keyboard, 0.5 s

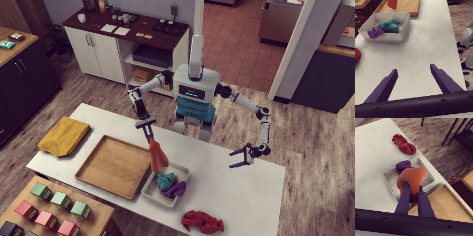R -179 1337 910, 25 82 -52, -90 0 -43, 17. L 377 1544 884, -70 70 10, 14 0 99, 90. Base. Camera 1721, 0 77 64, 100 1 0

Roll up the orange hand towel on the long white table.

R> d78 w2 q12 x8 L> d19 f8 w1 e3
